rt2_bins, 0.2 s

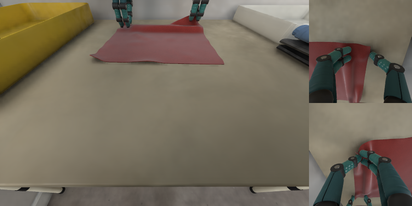R 627 -132 45, 0 0 -100, -100 9 0, 0, tips 0 -5 146, 12 6 147, -12 7 147. L 665 101 20, -5 1 -100, 99 -12 -6, 44, tips 0 31 146, 12 -30 147, -12 -30 147. Base. Head 0 49. Camera 173 0 124, 66 0 -75, 0 -100 0

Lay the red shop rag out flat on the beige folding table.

0 128 128 128 128 128 128 255 128 128 128 128 128 128 128 128 128 128 128 125 128 128 128 167 128 128 128 128 128 128 128 128 128 128 128 128 128 128
